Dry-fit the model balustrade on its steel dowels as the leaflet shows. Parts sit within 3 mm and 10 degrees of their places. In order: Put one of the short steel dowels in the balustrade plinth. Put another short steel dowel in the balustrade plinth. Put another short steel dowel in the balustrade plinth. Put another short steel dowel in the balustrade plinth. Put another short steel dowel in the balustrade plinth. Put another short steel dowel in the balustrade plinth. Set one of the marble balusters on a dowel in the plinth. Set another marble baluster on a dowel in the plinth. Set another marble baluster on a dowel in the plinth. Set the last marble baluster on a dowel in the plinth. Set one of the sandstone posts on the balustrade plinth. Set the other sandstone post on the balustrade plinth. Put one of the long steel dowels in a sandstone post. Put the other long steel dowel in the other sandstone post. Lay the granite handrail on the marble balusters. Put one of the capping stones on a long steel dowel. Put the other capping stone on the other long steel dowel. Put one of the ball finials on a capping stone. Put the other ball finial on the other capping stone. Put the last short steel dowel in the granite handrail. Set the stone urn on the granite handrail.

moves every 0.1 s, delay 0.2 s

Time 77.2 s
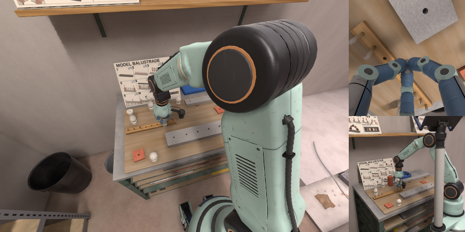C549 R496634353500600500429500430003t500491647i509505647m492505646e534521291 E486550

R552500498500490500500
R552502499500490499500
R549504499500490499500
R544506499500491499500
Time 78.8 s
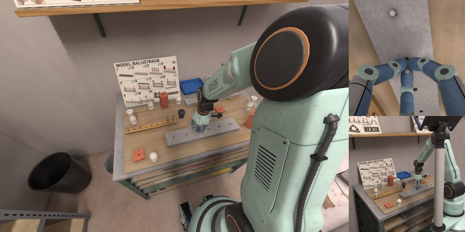C549 R539646351500600500453500412003t500491647i509505647m492505646e547520292 E486550

R500503501
R501503500
R500504500
R500505500
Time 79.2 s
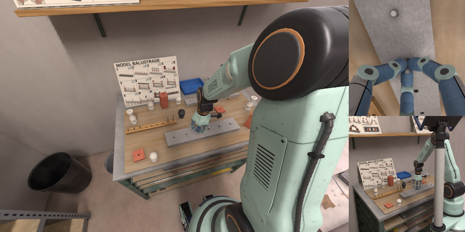C549 R539647351500600500453500412003t500491647i509505647m492505646e547520293 E486550

R500504500
R500504500
hold
hold
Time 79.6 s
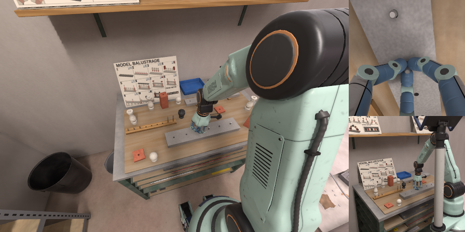C549 R539649351500600500453500412003t500491647i509505647m492505646e547521294 E486550

hold
Rt500508496i491493495m506496497
Rt500504498i496497497m503498498
Rt500499500i499500500m501500500
Rt500498500i502501500m498501500
Rt500496500i504502500m496502500
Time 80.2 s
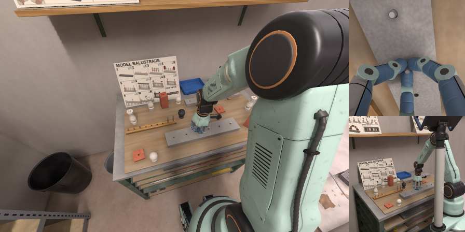C549 R539649351500600500453500412003t500491647i509505647m491505646e546521295 E486550

Rt500489500i509505500m490505500
Rt500483499i514508499m488507500
Rt500483499i514508499m492505500
Rt500487499i508505500
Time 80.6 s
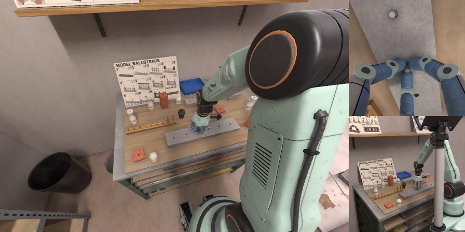C549 R539649351500600500453500412016t500484647i514507647m485508646e547521295 E486550

Rt500499500i501501500
Rt500504501i497499501
Rt500506501
hold
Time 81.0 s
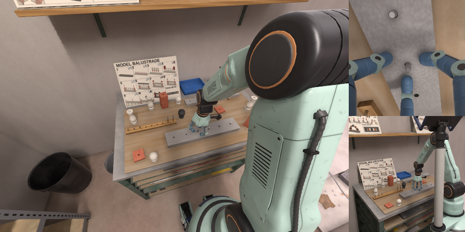C549 R539650351500600500453500412037t500471646i523513646m480512646e546521295 E486550

Ri498499500
Ri498499500
hold
Ri498499500
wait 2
R500497501
